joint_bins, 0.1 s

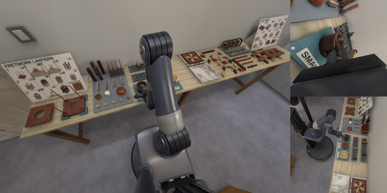R joints -9 48 132 2 -67 -90, 485 63 872, 91 11 -39, 38 5 92, 17. Torso joints 474. Base. Head -12 57. Camera 9 140 1486, 53 -11 -84, -20 -98 0

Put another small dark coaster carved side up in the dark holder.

128 118 126 128 151 127 39 128 128 128 128 128 128
